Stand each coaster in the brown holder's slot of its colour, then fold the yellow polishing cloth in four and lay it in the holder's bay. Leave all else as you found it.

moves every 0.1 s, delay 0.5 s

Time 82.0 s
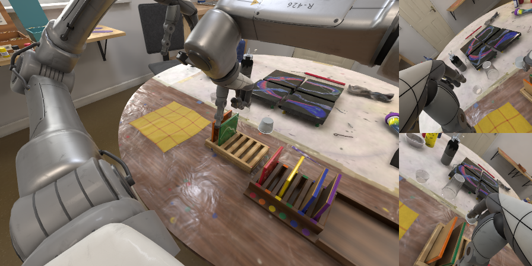C541 R520576357500600500572500570073t509490633i517610635m507547580r489543571e565515278 L487539387500600500425500434104t509510633i525388635m507387635r489387631e406547353 E548540

hold
hold
hold
Rt500502500i499499500
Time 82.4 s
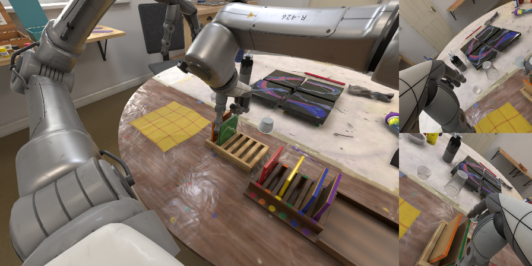C541 R520580357500600500571500570073t509490633i517610635m507547580r489543571e564516279 L487539387500600500425500434104t509510633i525388635m507387635r489387631e406546353 E548540

R500500499
Rt501504500i500498500
R499500498t501506500i500503499
Rt501509500
Rt501510501
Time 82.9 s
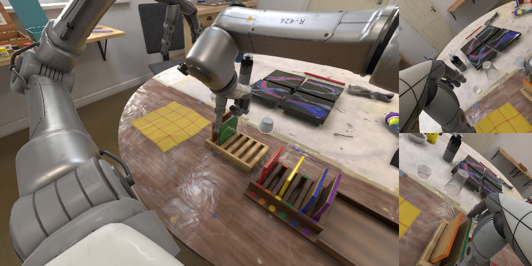C541 R520581357500600500571500570072t509490633i517610635m507547580r489543571e564516279 L487539387500600500425500434104t509510633i525388635m507387635r489387631e406546353 E548540

Rt500503501i500499501
Rt500508501i501490502m500500498r500500498
Rt500514501i501483503m500500496r500500497
Rt500517501i501484503r500500497
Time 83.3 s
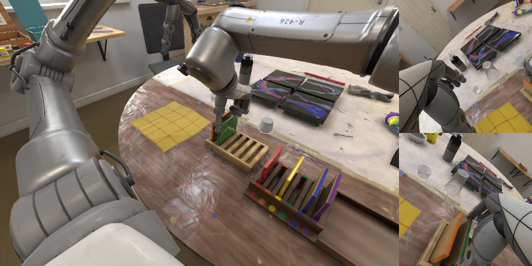C541 R520581357500600500571500570065t510497633i516607636m507547580r489543571e564516279 L487539387500600500425500434104t509510633i525388635m507387635r489387631e406546353 E548540

Rt500519500i500484502m500500497r500500497
Rt500519500i500485502m500500497r500500497
Rt500519500m500500497r500500497
Rt500519500m500500497r500501497
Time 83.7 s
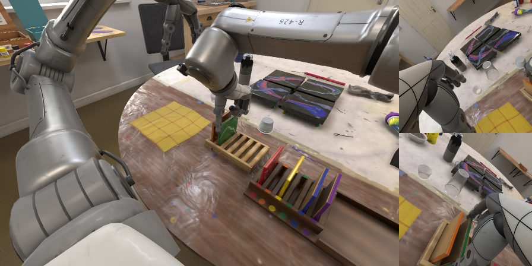C541 R520581357500600500571500570059t510501634i516604636m507547579r489543570e564516279 L487539388500600500425500434104t509510633i525388635m507387635r489387631e406546353 E548540

Rt500519500m500500497r500501497
R500498499t500519500m500500497r500501497
R500496498t500519500m500500497r500501498
R501494498t500519500m500501497r500501498
